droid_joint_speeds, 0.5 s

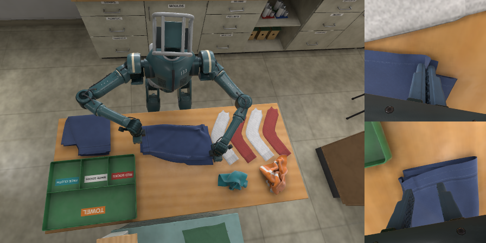R joints 95 55 -94 114 -87 89 -31, 414 -227 132, 0 0 -100, -100 0 0, 36. L joints 82 39 -97 76 -94 77 -51, 545 240 16, 1 0 -100, 100 0 1, 3. Torso joints 353. Base. Camera 806 -107 1323, -37 12 -92, 12 99 8

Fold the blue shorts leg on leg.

[0.00, 0.00, 0.00, 0.00, 0.00, 0.00, 0.00, 0.67, 0.05, -0.05, 0.03, -0.06, 0.04, 0.08, -0.02, 0.95, 0.000, 0.000, 0.000, 0.000]
